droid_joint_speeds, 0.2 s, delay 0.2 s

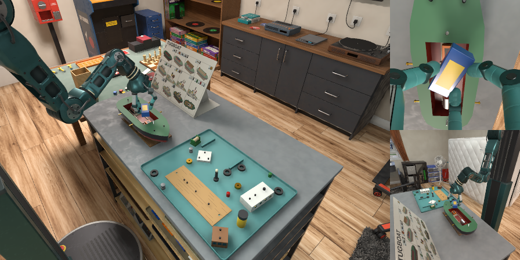R joints -18 11 104 -29 -86 -138, 474 68 982, 0 -1 -100, -86 51 0, 40, tips 0 -32 153, 23 13 151, -23 13 152. Torso joints 828. Base. Camera 36 -767 1586, 52 58 -63, 74 -67 0

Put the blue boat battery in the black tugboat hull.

[0.02, -0.11, -0.45, 0.42, 0.80, -0.55, 0.83, 0.000, 0.000, 0.000, 0.000, 0.000, 0.000, 0.000, 0.000, 0.000, 0.001, 0.000, 0.000, 0.00]
